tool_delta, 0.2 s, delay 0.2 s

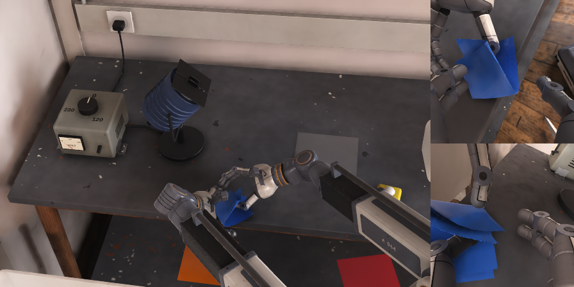R -48 1431 1164, -90 43 2, -14 -33 93, 40, tips 0 -29 145, 12 28 146, -12 28 146. L -51 1418 1078, 50 77 40, 24 32 -92, 90, tips 0 54 146, 12 -53 147, -12 -53 147. Camera 1453, -4 73 69, 100 6 0

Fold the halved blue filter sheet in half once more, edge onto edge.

R498499501500499499503t500497501i500500500m500500500 L497497503499501500508t500504500i500496500m500496500
